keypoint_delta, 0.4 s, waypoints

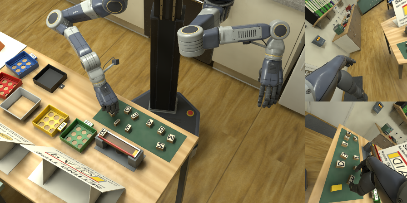R -164 1357 955, 0 100 0, 57 0 -82, 23, tips 16 21 124, 16 74 126, 6 44 74, -10 40 66, -21 39 59. L 413 1108 858, 0 100 0, 13 0 99, 96, tips 15 12 123, 21 -106 124, 4 -106 125, -13 -107 122, -28 -104 102. Base. Camera 1408, 1 81 59, 100 -1 0

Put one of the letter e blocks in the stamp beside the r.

R495528499497499504502499497t500500500i500501500m500500500r500500500l499500499 L500500500500500500500500500 B500500500
